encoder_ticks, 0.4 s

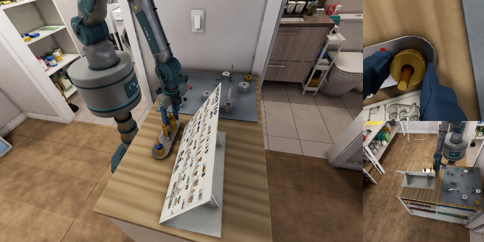R joints 24 45 114 0 20 10, 473 -197 52, 0 0 -100, 56 83 0, 42. Torso joints 305. Base. Camera 694 -761 615, -23 68 -70, 97 24 -8
2322,2562,3351,2051,2281,2159,42,305,0,0,2048

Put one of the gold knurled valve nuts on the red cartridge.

2314,2558,3364,2039,2263,2100,53,305,0,0,2048
